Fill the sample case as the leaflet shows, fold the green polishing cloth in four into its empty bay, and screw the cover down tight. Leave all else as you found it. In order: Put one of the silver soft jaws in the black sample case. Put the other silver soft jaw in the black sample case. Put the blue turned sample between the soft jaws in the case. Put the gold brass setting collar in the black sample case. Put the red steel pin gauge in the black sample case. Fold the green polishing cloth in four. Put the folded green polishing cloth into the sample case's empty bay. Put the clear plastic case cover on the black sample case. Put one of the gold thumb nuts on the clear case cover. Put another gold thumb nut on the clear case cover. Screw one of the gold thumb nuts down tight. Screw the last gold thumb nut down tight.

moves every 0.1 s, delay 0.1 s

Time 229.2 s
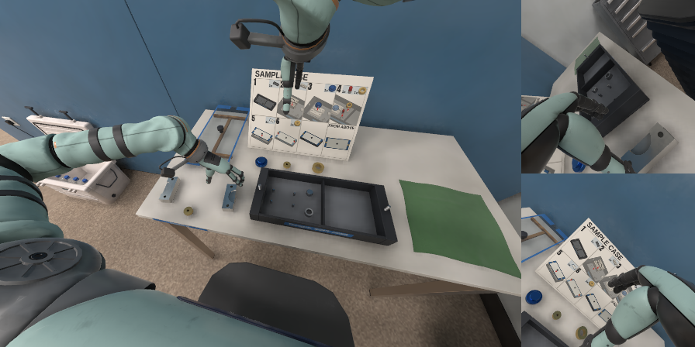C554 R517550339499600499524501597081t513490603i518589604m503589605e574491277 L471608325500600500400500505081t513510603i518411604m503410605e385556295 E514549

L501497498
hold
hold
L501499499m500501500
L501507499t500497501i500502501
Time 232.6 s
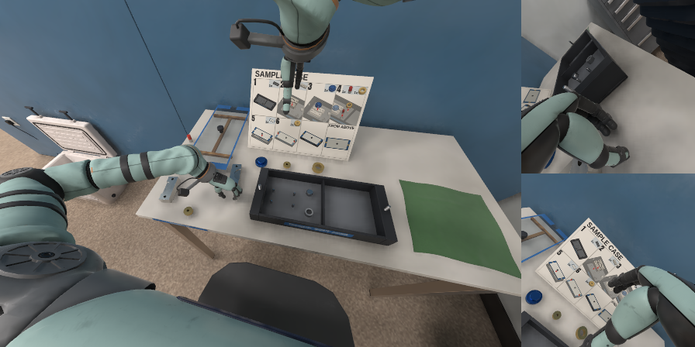C554 R517550339499600499524501597081t513490603i518589604m503589605e574491277 L471631325500600500400500505024t513481605i518445606m504444605e388570294 E514549

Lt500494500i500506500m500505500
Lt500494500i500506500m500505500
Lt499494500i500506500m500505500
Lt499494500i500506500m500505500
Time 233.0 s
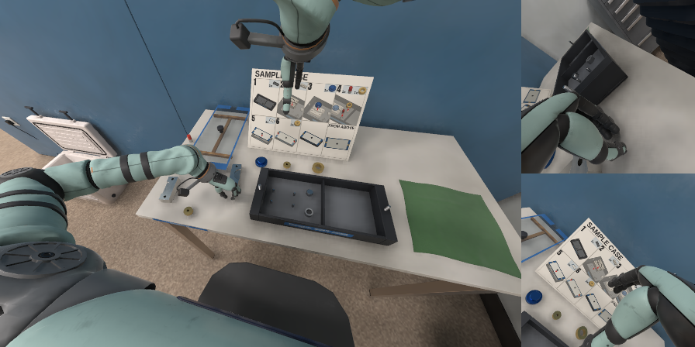C554 R517550339499600499524501597081t513490603i518589604m503589605e574491277 L471631325500600500400500505011t513475605i518452606m504450605e388570294 E514549

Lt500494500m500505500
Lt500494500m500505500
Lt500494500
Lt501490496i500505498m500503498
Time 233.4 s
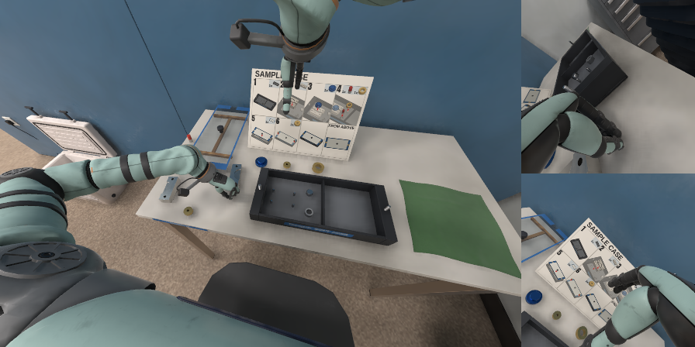C554 R517550339499600499524501597081t513490603i518589604m503589605e574491277 L471631325500600500400500505000t513468605i518459605m504456606e388570294 E514549

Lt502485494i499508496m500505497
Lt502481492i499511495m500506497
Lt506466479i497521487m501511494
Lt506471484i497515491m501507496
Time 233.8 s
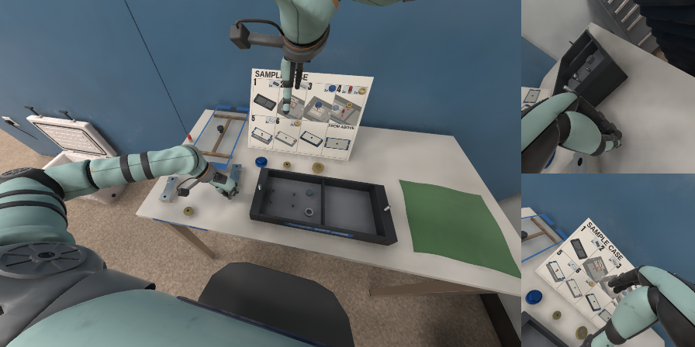C554 R517550339499600499524501597081t513490603i518589604m503589605e574491277 L471631325500600500400500505000t511465604i518461604m504460604e388570294 E514549

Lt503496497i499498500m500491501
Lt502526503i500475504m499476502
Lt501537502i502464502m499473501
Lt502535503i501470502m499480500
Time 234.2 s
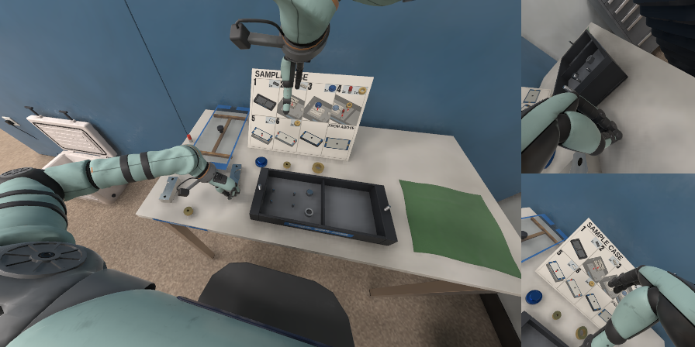C554 R517550339499600499524501597081t513490603i518589604m503589605e574491277 L471631325500600500400500505000t510460602i518460604m504451605e388570294 E514549

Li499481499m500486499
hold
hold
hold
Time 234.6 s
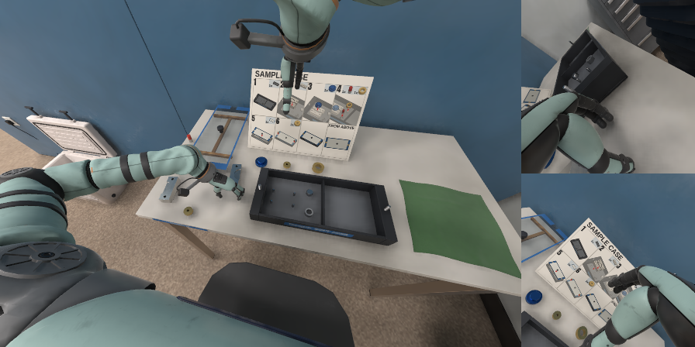C554 R517550339499600499524501597081t513490603i518589604m503589605e574491277 L471631325500600500400500505054t512494605i518428606m503427605e388570294 E514549

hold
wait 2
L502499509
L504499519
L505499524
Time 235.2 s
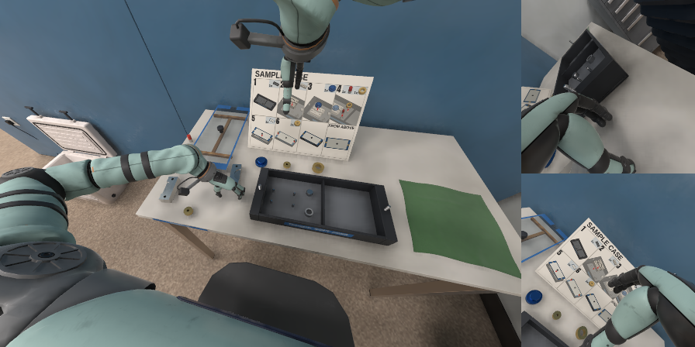C554 R517549339499600499524501597081t513490603i518589604m503589605e574491277 L471631327500600500400500505057t512496605i518427605m503426605e389570295 E514549

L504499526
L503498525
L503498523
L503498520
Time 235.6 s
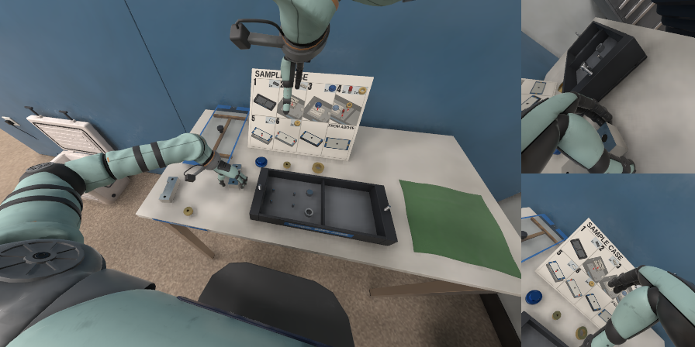C554 R517550339499600499524501597081t513490603i518589604m503589605e574491277 L473632338500600499400500505057t512496605i518427605m503426605e394573299 E514549

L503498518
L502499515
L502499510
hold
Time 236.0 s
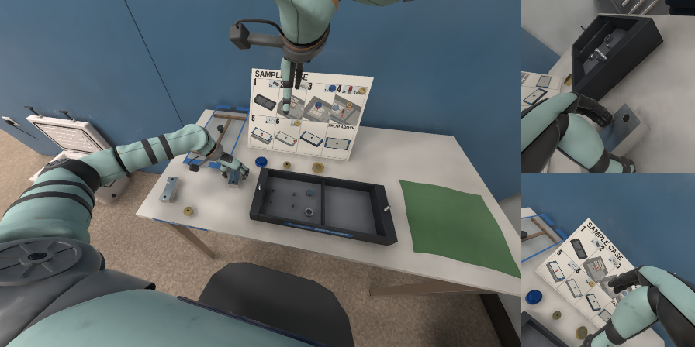C554 R517550339499600499524501597081t513490603i518589604m503589605e574491277 L474632347500600499400500505057t512496605i518427605m503426605e399574303 E514549

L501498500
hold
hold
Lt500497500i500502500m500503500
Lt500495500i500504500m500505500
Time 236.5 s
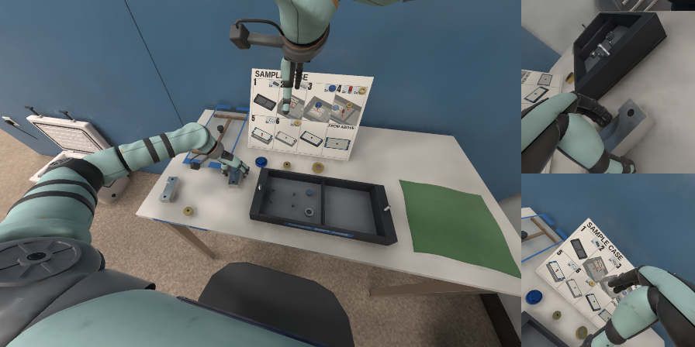C554 R517550339499600499524501597081t513490603i518589604m503589605e574491277 L474632348500600500400500505057t512495605i518427605m503426605e400574304 E514549

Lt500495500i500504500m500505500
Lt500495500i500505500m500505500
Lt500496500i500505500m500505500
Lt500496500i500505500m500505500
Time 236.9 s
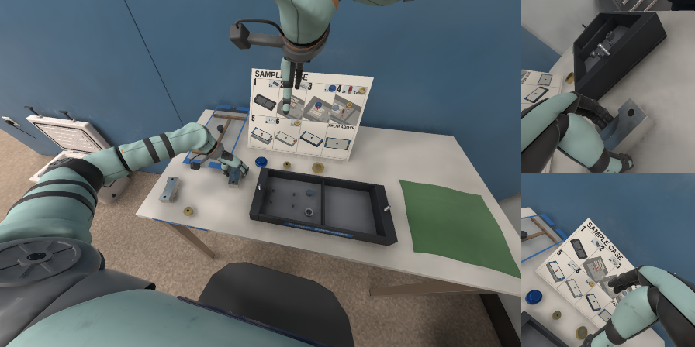C554 R517550339499600499524501597081t513490603i518589604m503589605e574491277 L474632348500600500400500505046t512490605i518432605m503432605e400574304 E514549

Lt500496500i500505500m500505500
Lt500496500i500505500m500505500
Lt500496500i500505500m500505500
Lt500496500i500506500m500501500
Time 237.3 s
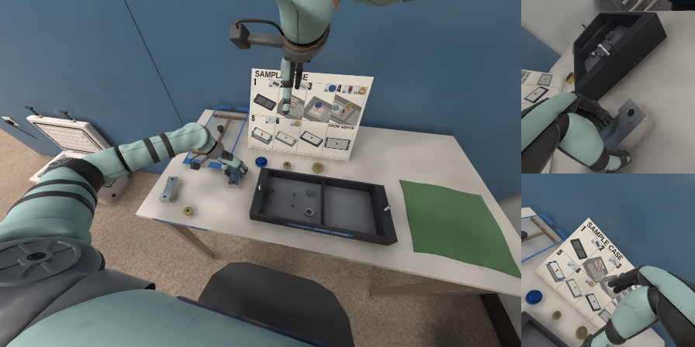C554 R517550339499600499524501597081t513490603i518589604m503589605e574491277 L474632348500600500400500505035t513486605i518438606m503438605e400574304 E514549

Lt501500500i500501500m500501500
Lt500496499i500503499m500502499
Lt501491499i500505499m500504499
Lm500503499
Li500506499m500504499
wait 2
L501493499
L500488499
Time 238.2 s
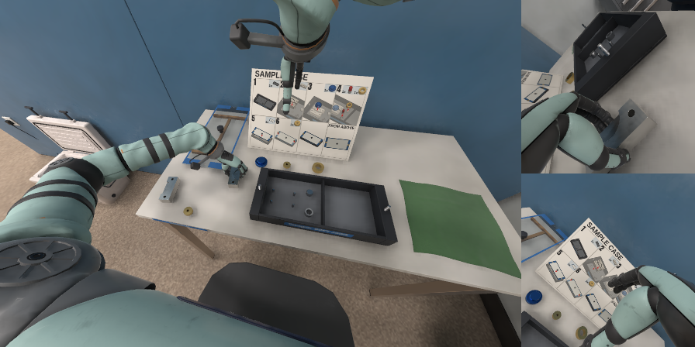C554 R517550339499600499524501597081t513490603i518589604m503589605e574491277 L474631348500600500400500505032t513484605i518440605m503439605e400574304 E514549

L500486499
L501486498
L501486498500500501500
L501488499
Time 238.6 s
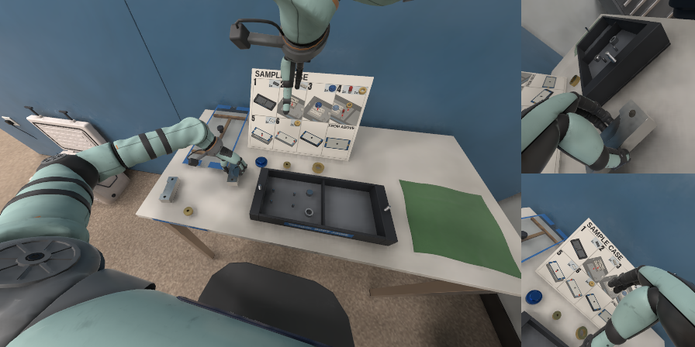C554 R517550339499600499524501597081t513490603i518589604m503589605e574491277 L474626348500600500400500505032t513484605i518440605m503440605e399572304 E514549

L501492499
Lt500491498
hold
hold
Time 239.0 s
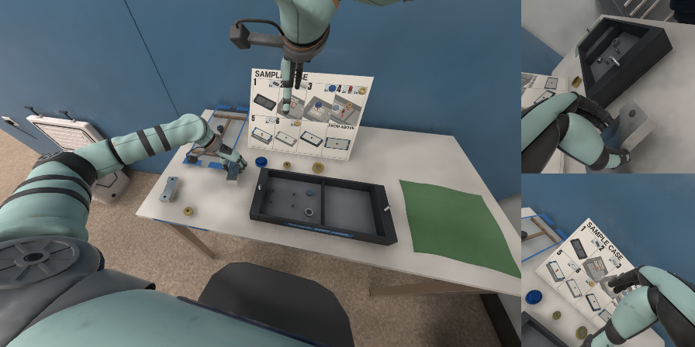C554 R517550339499600499524501597081t513490603i518589604m503589605e574491277 L474624348500600500400500505032t513484605i518440605m503440605e398570304 E514549

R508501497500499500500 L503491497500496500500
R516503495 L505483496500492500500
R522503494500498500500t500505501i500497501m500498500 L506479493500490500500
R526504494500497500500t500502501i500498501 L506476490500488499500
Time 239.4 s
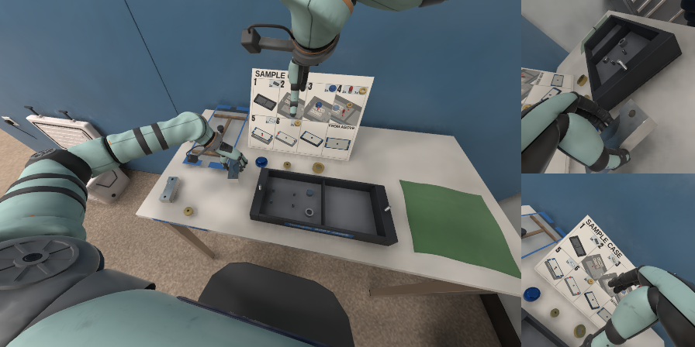C554 R521551338499600499523501597081t513490603i518589604m503589605e577492276 L475620347500600500400500497032t513484604i518440605m503439605e398568304 E514549

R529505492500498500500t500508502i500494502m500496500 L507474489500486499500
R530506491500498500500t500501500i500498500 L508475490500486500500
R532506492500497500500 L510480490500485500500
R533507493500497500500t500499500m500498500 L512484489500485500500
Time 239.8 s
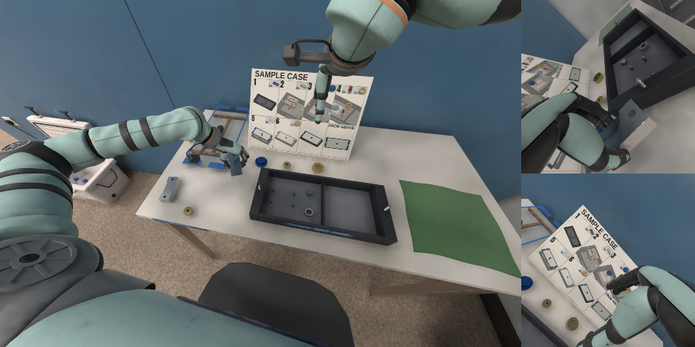C554 R534554336499600500519501598077t513495605i518583606m503586605e589493272 L478610343500600500403500476032t513484604i518440605m503439605e394561303 E514549

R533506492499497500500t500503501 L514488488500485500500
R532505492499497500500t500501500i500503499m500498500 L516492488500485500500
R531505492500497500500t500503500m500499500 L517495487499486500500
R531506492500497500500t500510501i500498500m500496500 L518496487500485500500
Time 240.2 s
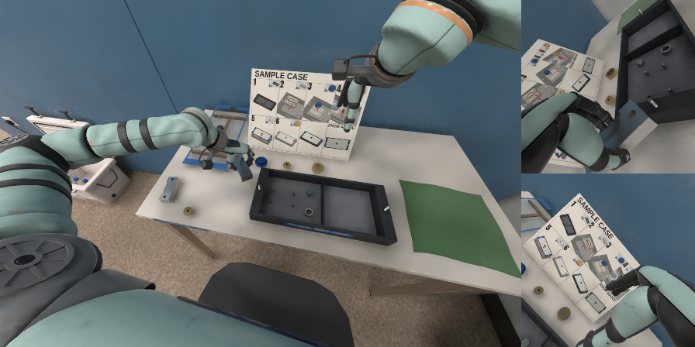C554 R548557333499600499514501599074t513496605i518582606m503584605e602496266 L484606338500600500411500454032t513484604i518440605m503439605e394559304 E514549

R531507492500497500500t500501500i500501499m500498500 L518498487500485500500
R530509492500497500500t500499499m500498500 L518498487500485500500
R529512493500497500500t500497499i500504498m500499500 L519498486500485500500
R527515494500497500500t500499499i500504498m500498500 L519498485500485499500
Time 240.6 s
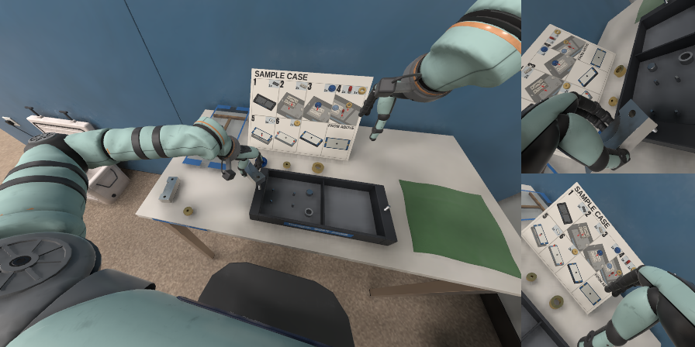C554 R561561330499600499509501600069t513499605i517579607m503581605e612501258 L492606333500600500424500435032t513484604i518440605m503439605e400561309 E514549

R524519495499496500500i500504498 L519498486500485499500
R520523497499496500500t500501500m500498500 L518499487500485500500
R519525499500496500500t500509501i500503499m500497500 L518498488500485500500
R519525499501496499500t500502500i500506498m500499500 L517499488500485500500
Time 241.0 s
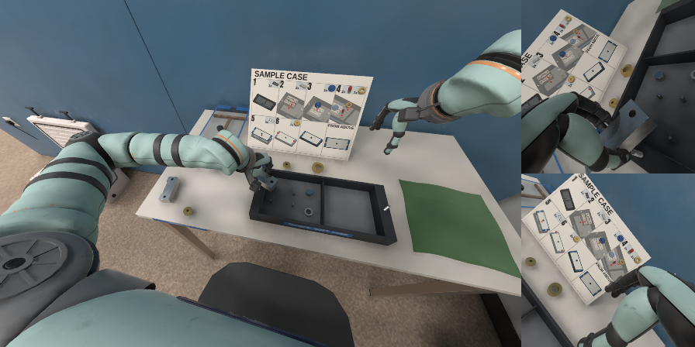C554 R572571329498600499503501600068t513499604i517579607m504579605e619507252 L501606328500600500441500419032t513484604i518440605m503439605e411566315 E514549

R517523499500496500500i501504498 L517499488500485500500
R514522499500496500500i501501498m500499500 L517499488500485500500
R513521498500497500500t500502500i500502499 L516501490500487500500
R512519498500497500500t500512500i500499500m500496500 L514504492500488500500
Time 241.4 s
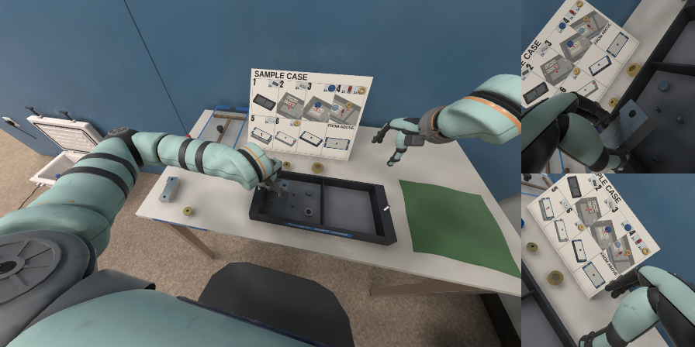C554 R579582329499600499497501600065t513501604i518580607m504578605e624514250 L509607323500600500461500408032t513484604i518440605m503439605e425568320 E514549

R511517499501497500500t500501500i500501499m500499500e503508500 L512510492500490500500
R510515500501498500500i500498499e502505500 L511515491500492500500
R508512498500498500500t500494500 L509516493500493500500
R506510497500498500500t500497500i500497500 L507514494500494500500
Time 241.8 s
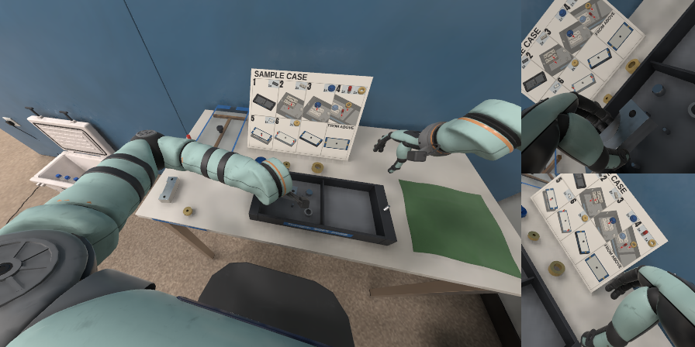C554 R584590329499600499493501600061t513504605i518579606m504576605e625517249 L515613320500600500475500403032t513484604i518440605m503440605e436571322 E514549

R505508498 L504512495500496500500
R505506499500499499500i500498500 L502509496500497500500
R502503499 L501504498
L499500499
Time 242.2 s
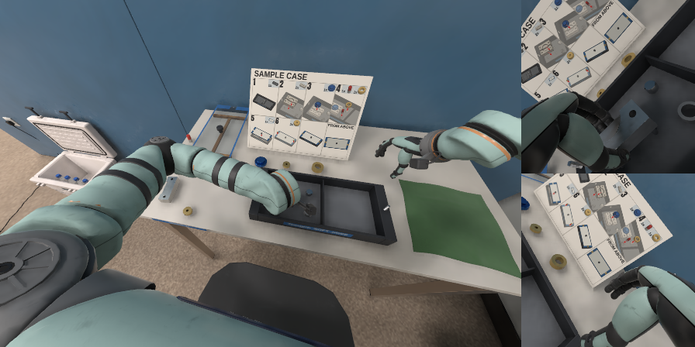C554 R587594329499600499491501600062t513502605i518577606m504576605e626519249 L517618318500600500481500402032t513484604i518440605m503439605e441575321 E514549

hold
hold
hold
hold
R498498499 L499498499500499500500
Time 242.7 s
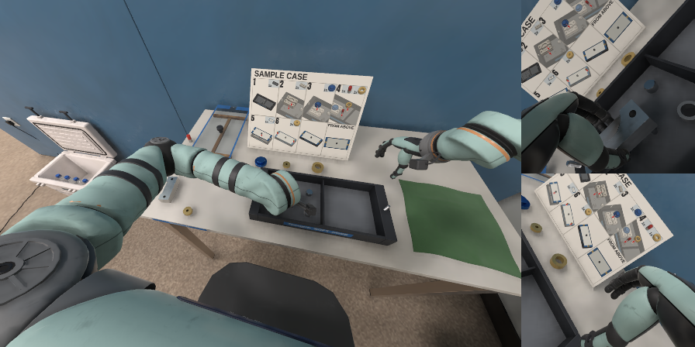C554 R587595329499600499491501600062t513502605i518576605m504576605e626519249 L517619318500600500481500402032t513484604i518440605m503439605e441575320 E514549

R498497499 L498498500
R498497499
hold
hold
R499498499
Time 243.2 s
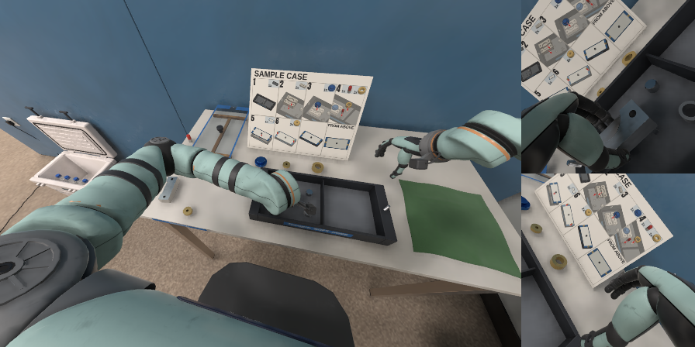C554 R586594329499600499491501600062t513502605i518576605m504576605e626519249 L516619319500600500482500402032t513484604i518440605m503439605e441575320 E514549

L499499499
L498502498501500499500
L498505498501500498500
L498506498
L497506498500500498500
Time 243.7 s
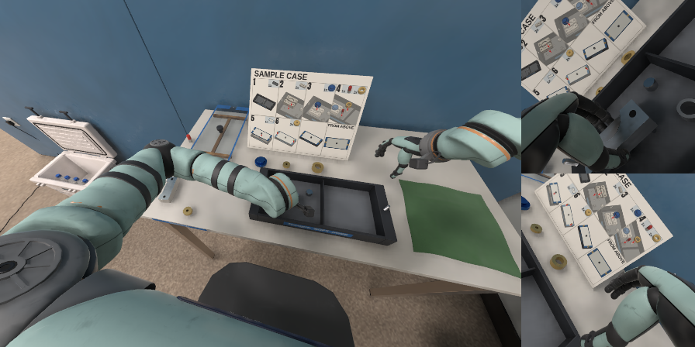C554 R586594329499600499491501600062t513502605i518576605m504576605e626519249 L516621318501600501482501402032t513484604i518440605m503439605e440577320 E514549

L498506498
L499505499500501499500
hold
hold
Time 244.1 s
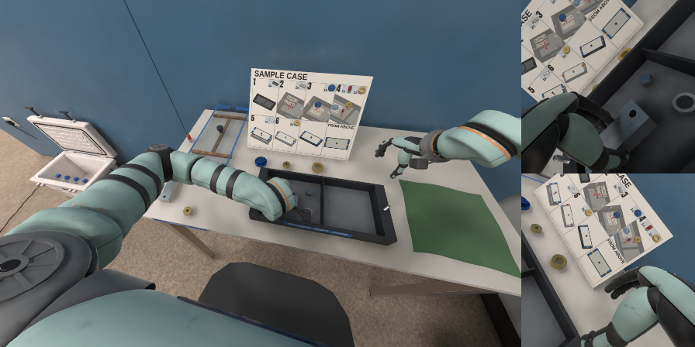C554 R586594329499600499491501600062t513502605i518576605m504576605e626519249 L516624318503600500481501402032t513484604i518440605m503439605e438579319 E514549

hold
L498499498
L498501499
L498502499
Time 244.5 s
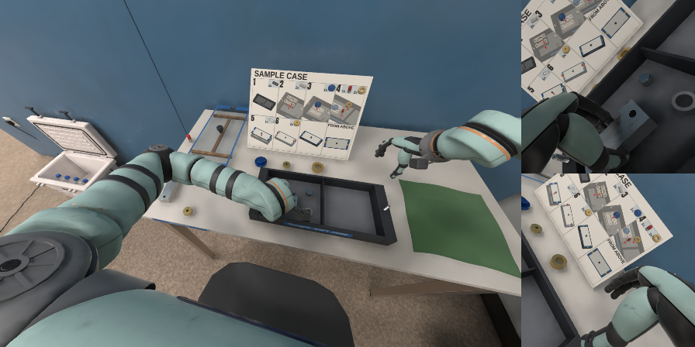C554 R586594329499600499491501600062t513502605i518576605m504576605e626519249 L516624318503600500481501402032t513484604i518440605m503439605e438579318 E514549

L499502499
L499502499
L499502499
L499503499
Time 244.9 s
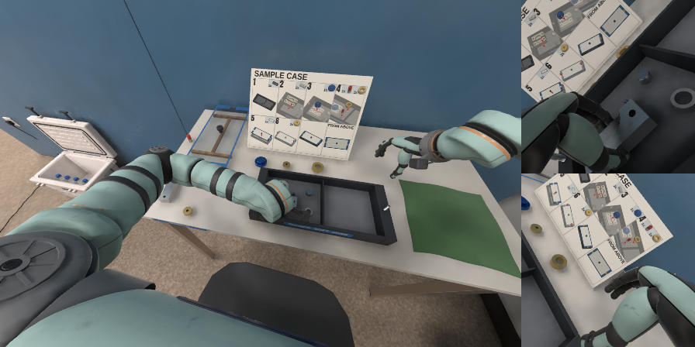C554 R586594329499600499491501600062t513502605i518576605m504576605e626519249 L516626318503600500481501402032t513484604i518440605m503439605e438580318 E514549

L499503499
L499502499
L500502499
L500502499
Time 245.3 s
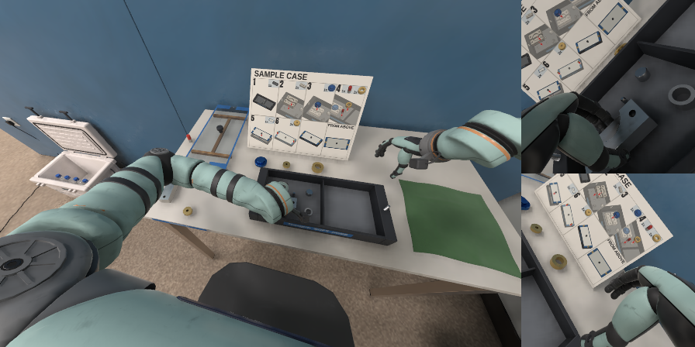C554 R586594329499600499491501600062t513502605i518576605m504576605e626519249 L516628318503600500481501402032t513484604i518440605m503439605e438581317 E514549

L499501499
Lt499492499i499506499m501503500
hold
hold
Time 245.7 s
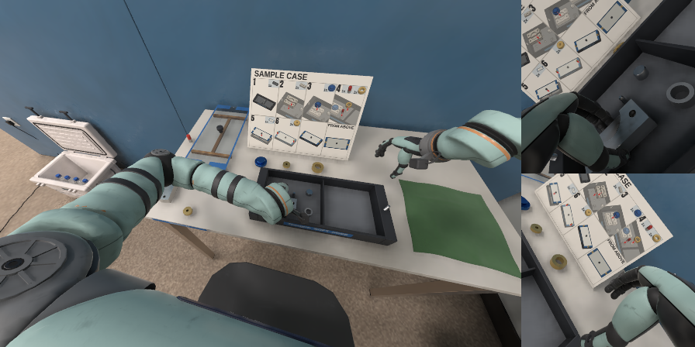C554 R586594329499600499491501600062t513502605i518576605m504576605e626519249 L516629318503600500481501402032t513484604i518440605m504439606e438582317 E514549

L499499499t500496499i500503499m500501499
Lt501500500i501500500m499500500
Lt500501500i501499500m499499500
Lt500502500i500498500m500498500
Lt500502500i500498500m500497500
Lt500503500i500497500m500497500
Lt500508500i500491500m500491500
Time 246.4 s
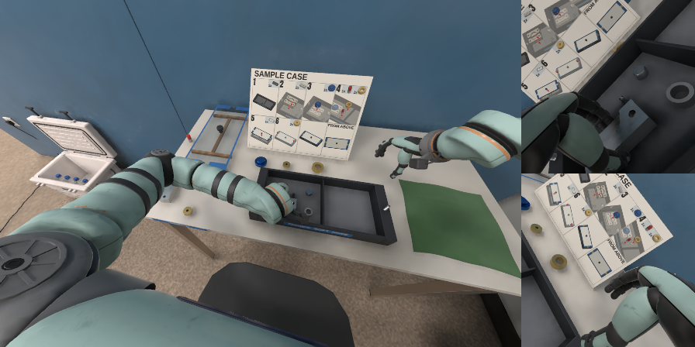C554 R586594329499600499491501600062t513502605i518576605m504576605e626519249 L516629318503600500481501402037t512487604i518437606m503437606e438582317 E514549

Lt500507500i500491500
Lt500505500
hold
hold
